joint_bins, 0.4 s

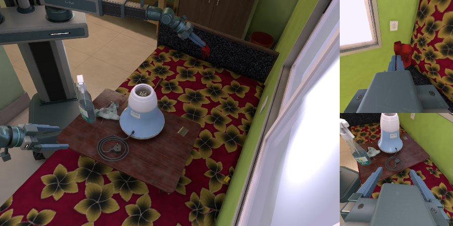R joints -8 218 237 51 -98 -96, 842 124 470, -24 75 -62, 96 30 -1, 80. L joints 62 91 92 0 -31 -90, 424 865 495, 41 76 -51, -25 -45 -86, 2. Torso joints 669. Camera 1436 264 1245, -60 28 -75, 31 94 10

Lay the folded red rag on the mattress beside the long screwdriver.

128 128 128 128 128 128 255 128 127 127 129 129 128 0 128
